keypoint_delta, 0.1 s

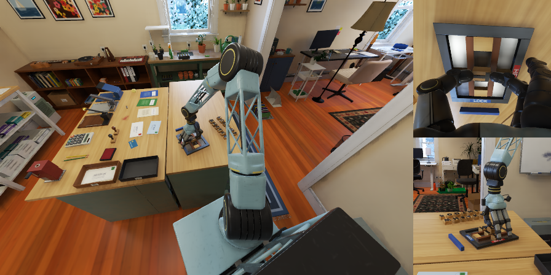R -105 801 718, 0 100 0, -87 0 -49, 32, tips 0 -30 158, 30 100 174, 0 25 160, -30 101 173. Camera 846, 0 74 68, 100 0 0

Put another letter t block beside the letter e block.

R500491500487500493513499507t500503499i500501500m500496498r500499500
